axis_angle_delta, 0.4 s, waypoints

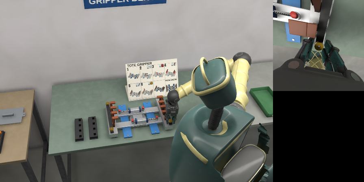R 487 -319 95, 0 -1 -100, -64 -77 1, 33. Base. Camera -256 759 1568, 52 -51 -68, -69 -72 2

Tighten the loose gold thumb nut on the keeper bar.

position: 0.0 0.0 0.0; rotation: 0.00 0.01 1.00 47.7
base: 0.0 0.0 0.0
